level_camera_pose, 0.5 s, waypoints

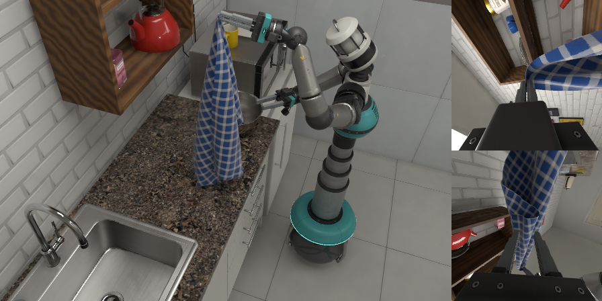R 142 1005 1289, -83 -16 -54, 55 0 -84, 32. L -6 579 1166, -96 -25 12, -27 95 -16, 2. Camera 2241, 0 70 72, 100 0 0
R536751572417484446555500416032 L499645542404475512473595484002

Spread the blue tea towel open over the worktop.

R535751571422479442560501420032 L498642543405474514470584454000
